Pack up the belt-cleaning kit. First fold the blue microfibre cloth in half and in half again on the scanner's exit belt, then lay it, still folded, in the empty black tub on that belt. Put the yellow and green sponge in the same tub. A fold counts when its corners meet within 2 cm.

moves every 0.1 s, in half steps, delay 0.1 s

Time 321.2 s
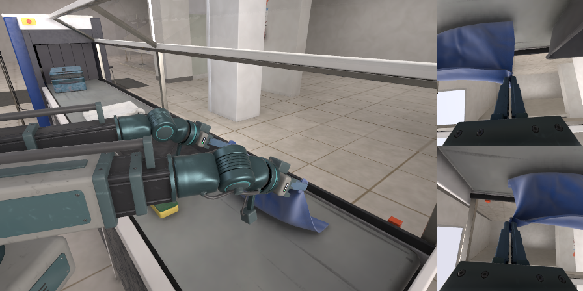C525 R543583375569550553440500580004e475552335 L501583430570550552440500580004e435552386

hold
hold
hold
hold
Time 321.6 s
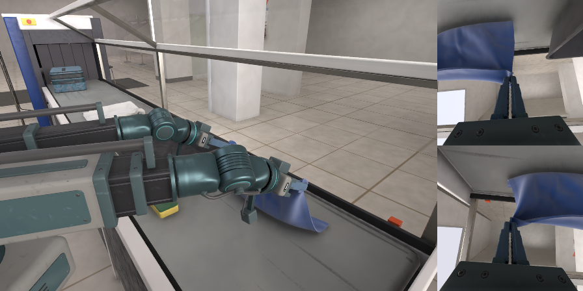C525 R543583375569550553440500580004e475552335 L501583430570550552440500580004e435552386

hold
hold
R499504499e500508500 L499504501e503508500
R499520499e500522500 L499520501e503522500
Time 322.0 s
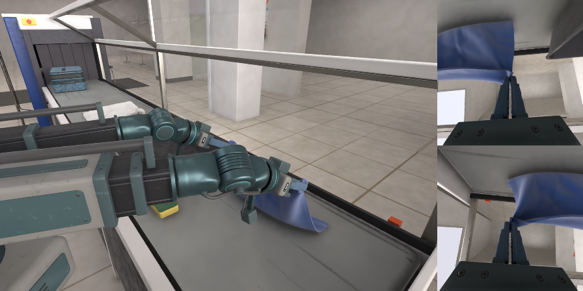C525 R543583375569550553440500580004e475552335 L501583430570550552440500580004e435552386

R499536499e501538501 L497536500e503538500
R497546500e501544501 L497548500e503544500
R497550500e501546501 L499550499e504546502
R497546500e501544501 L499546499e503544500
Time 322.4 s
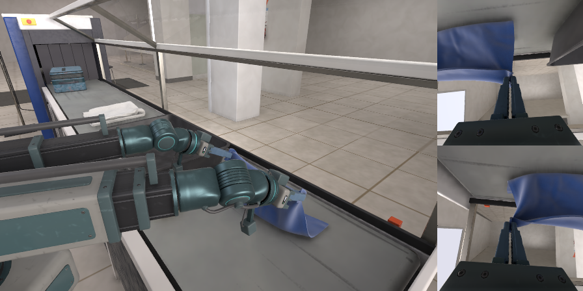C525 R543592375569550552440500580004e475559335 L501592430569550552440500580004e435559386

R499534499e499542499 L499534499e500542497
R499516499e499524499 L497516500e499524499
hold
hold
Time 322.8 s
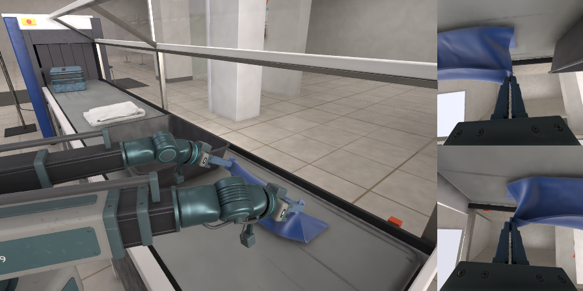C525 R543599375569550553440500580004e475567335 L501599430570550552440500580004e435567386

hold
hold
hold
R476514481494500508500 L477514483494500508500
